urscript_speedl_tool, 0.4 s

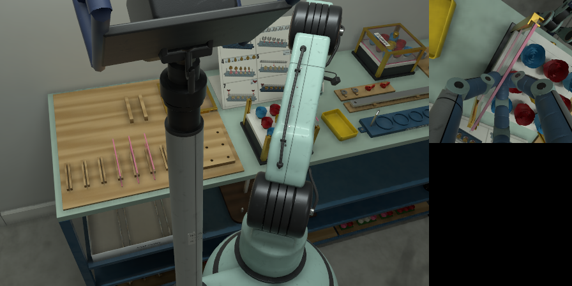R 368 890 957, 12 96 -24, -95 4 -32, 0, tips 0 -8 146, 5 5 145, -5 5 146. Base. Camera 1030, 5 75 66, 100 -7 0

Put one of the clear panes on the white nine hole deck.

speedl(in_tool([-0.005, -0.002, 0.025, 0.01, 0.00, 0.00]), a=5)
rq_move(229)
set_thumb([0.000, 0.000, 0.000])
set_index([0.000, 0.000, 0.000])
set_middle([0.000, 0.000, 0.000])
set_base([0.000, 0.000, 0.000])
